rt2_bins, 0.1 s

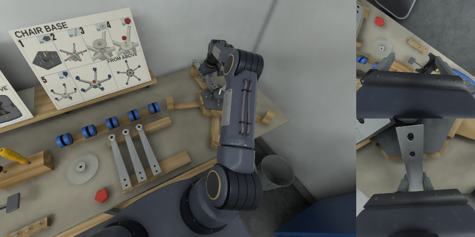R 627 -490 860, 20 0 -98, -2 100 -1, 33. L 228 423 1084, 0 0 -100, -48 88 0, 110. Base. Camera 37 -31 1507, 51 -24 -82, -43 -90 0

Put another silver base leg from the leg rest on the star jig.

0 128 128 124 128 128 128 202 128 128 128 128 128 128 0 128 128 128
